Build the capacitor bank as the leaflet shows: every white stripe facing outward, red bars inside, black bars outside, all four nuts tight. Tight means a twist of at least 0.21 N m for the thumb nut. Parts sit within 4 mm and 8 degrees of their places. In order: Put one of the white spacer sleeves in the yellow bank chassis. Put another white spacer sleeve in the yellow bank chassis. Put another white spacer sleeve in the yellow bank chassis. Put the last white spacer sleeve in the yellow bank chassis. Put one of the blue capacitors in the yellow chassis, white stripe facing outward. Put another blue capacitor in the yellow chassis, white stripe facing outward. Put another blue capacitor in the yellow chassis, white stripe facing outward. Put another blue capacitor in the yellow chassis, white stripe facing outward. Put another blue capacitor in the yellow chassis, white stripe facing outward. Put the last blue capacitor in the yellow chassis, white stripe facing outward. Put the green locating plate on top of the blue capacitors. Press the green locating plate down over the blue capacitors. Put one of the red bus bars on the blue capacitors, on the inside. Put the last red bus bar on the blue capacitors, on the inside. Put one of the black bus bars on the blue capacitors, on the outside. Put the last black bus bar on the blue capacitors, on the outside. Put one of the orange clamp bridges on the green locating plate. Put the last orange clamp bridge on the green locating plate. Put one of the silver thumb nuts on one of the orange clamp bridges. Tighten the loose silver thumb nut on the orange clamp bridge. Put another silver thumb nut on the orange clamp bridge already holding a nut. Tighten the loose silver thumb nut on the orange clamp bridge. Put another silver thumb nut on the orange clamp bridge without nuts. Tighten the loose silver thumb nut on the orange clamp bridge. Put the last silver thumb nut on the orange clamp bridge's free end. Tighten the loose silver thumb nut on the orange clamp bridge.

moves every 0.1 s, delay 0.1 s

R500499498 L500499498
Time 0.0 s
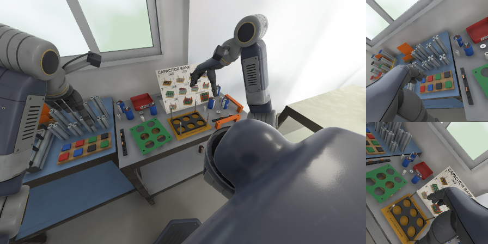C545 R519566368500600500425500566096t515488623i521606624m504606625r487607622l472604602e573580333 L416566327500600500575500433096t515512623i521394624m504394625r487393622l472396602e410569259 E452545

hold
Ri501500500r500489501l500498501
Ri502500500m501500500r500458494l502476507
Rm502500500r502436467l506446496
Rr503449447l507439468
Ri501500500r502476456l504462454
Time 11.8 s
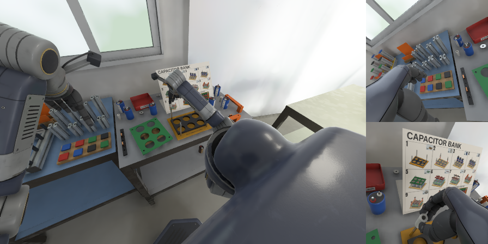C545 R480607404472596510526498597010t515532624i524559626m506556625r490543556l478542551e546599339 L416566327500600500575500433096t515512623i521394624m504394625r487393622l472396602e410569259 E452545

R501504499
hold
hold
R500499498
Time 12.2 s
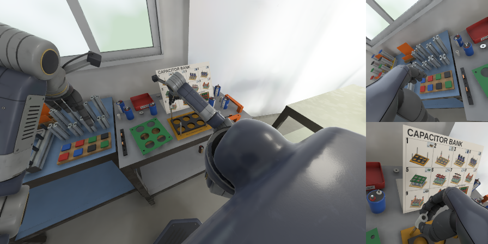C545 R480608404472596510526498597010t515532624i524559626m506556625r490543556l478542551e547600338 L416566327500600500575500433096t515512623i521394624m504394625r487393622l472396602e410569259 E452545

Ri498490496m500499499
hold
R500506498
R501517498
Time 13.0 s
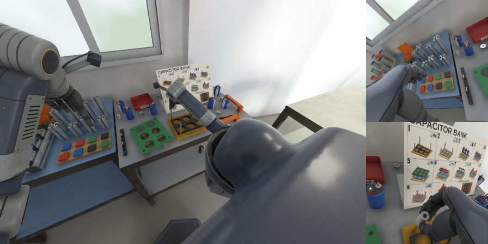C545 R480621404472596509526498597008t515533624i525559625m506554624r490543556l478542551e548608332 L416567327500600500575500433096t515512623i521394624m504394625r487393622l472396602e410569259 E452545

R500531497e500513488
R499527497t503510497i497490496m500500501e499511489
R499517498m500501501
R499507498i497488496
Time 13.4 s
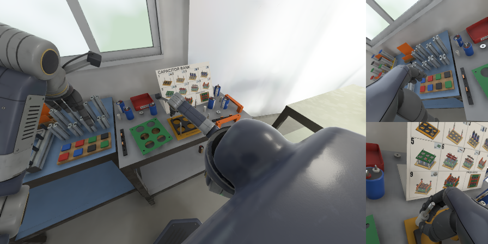C545 R480634403472596510526498597007t515534624i524560626m506553623r490543556l478542551e548612328 L416567327500600500575500433096t515512623i521394624m504394625r487393622l472396602e410569259 E452545

Rt503511497m501500500
Rt503513496i498486495m500499499
hold
Rt501506498i498494498m500499500
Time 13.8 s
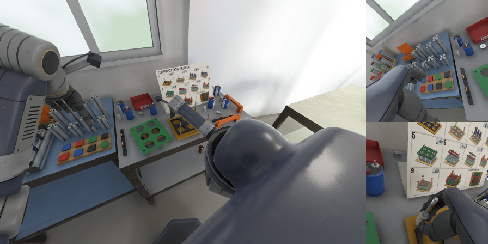C545 R480635403472596510526498597008t516534624i525560626m506553623r490543556l478542551e548613327 L416567327500600500575500433096t515512623i521394624m504394625r487393622l472396602e410569259 E452545

Rt500499500i499500500m500500501
R500499499t500498500i499502500m500502500
Rt500497500i500503500m500503500
Rt500496500i500504500m500505500
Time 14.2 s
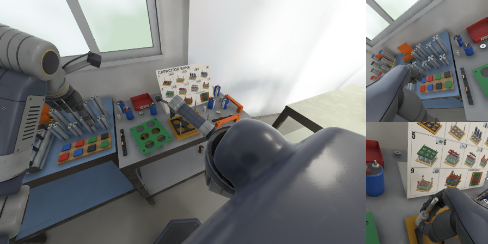C545 R480635403472596510526498597012t515531624i524562626m506554623r490543556l478542551e548613327 L416567327500600500575500433096t515512623i521394624m504394625r487393622l472396602e410569259 E452545

Rt500492500i500508499m500513501r500498502l500499502
Rt500495500i499506499m500513501r500499504l500499503
Rr500498507l501498506
Rm501504501l501499503
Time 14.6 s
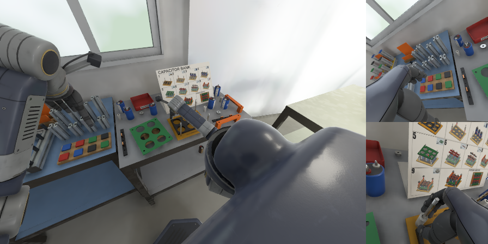C545 R480635403472596510526498597027t515525624i524569625m506566624r490542558l478541553e548613327 L416567327500600500575500433096t515512623i521394624m504394625r487393622l472396602e410569259 E452545

R500498499l501498504
Rr500500502l501499503
Rr500500502
R500490498r500500502
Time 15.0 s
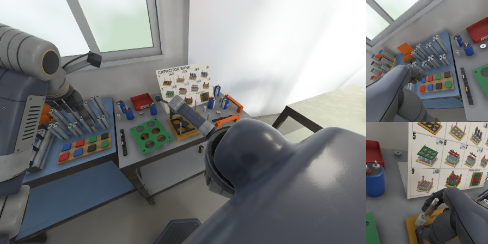C545 R480635403472596510526498597029t515525624i523569625m507569625r490541564l479539558e548613327 L416567327500600500575500433096t515512623i521394624m504394625r487393622l472396602e410569259 E452545

R501477498r500500502l500500501
R500463498
R500454499e499478521
R505452501500502501500e500476521
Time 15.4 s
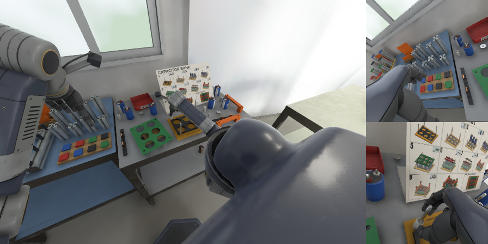C545 R480624403472596510526498597029t515525624i523569625m507569625r490541566l478539559e548607333 L416567327500600500575500433096t515512623i521394624m504394625r487393622l472396602e410569259 E452545

R514455504500505501500e501478516
R526466509500510502500e505485509
R538480514501515504500e509492501
R544488517501518504500e511497497
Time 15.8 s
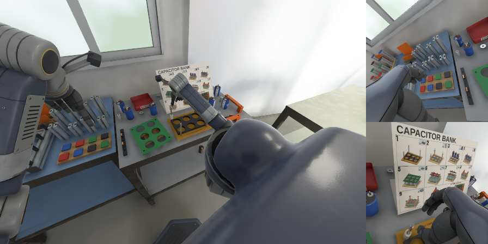C545 R488607407471595513536498593029t515525624i523569625m507569625r490541566l478539559e550600337 L416566327500600500575500433096t515512623i521394624m504394625r487393622l472396602e410569259 E452545

R545489518502518504500e510496498
R545488518502518504500e509496499
R545489519502518503500e508495500
R545495518503518503500e507497498
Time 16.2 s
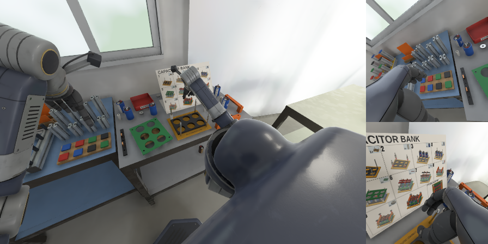C545 R508602416470592523560500580029t515525624i523569625m507569625r490541566l478539559e554598336 L416566327500600500575500433096t515512623i521394624m504394625r487393622l472396602e410569259 E452545

R546504517503519503500e507502495
R542518515503517503500e505508491
R535532513503514502500e503515487
R528542510503512501500e500519485
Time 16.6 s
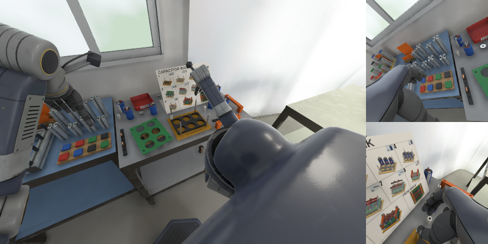C545 R527607424473590534579500562029t515525624i523569625m507569625r490541566l478539559e557602332 L416567327500600500575500433096t515512623i521394624m504394625r487393622l472396602e410569259 E452545

R524546507502510501500e499520485
R519542505502508501500e498516487
R515533504502507501500
R510520502
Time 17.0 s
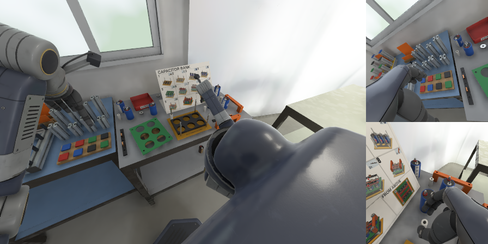C545 R537626428477589540587500550029t515525624i523569625m507569625r490541566l478539559e556609326 L416566327500600500575500433096t515512623i521394624m504394625r487393622l472396602e410569259 E452545

R504507500501502500500
hold
hold
R500500498t500498500i500501500m500502500
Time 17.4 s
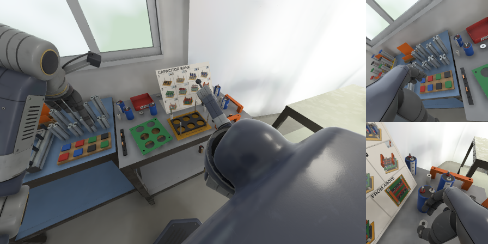C545 R538630429478588542588500547029t515525624i523569625m507569625r490541566l478539559e556610326 L416567327500600500575500433096t515512623i521394624m504394625r487393622l472396602e410569259 E452545

R501508498t500496500i500503500m500504500
R502516498
R502518498
R501517498
